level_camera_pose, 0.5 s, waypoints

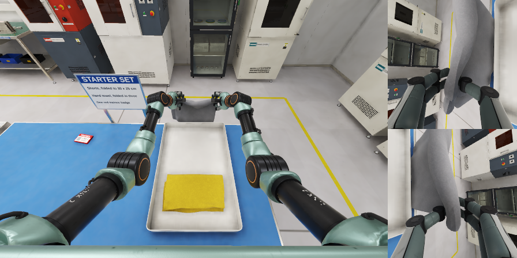R 121 550 669, -35 59 73, 0 -78 63, 4, tips 0 -10 143, 12 11 146, -12 11 146. L -73 550 672, 36 59 72, -1 77 -63, 4, tips 0 10 143, 12 -11 145, -12 -11 145. Base. Head 0 50. Camera 781, 0 77 64, 100 0 0
R530638417465559573500422563004t500500500i500500500m500500500 L482637418536559572499577437004t500500500i500500500m500500500 B500500500 E500500

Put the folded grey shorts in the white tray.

R530663375464570562501434575000t500518491i500487494m500485494 L481663376546566559500567425000t500484492i500514494m500513494
